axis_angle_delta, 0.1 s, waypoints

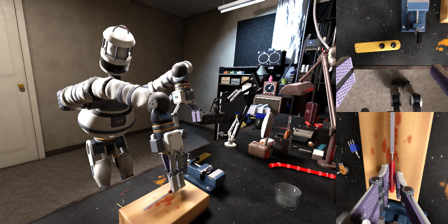R 655 -106 73, 32 1 -95, -95 -2 -32, 9. L 495 121 167, 26 0 -97, 1 -100 1, 120. Camera 960 -412 374, -73 65 -22, 67 75 2

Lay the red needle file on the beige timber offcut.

right position: 0.0 0.0 -0.5; rotation: -0.10 0.98 0.16 0.6; gripper: 2.4
left position: 0.0 -0.1 0.0; rotation: 0.87 -0.48 0.06 0.5; gripper: 11.9
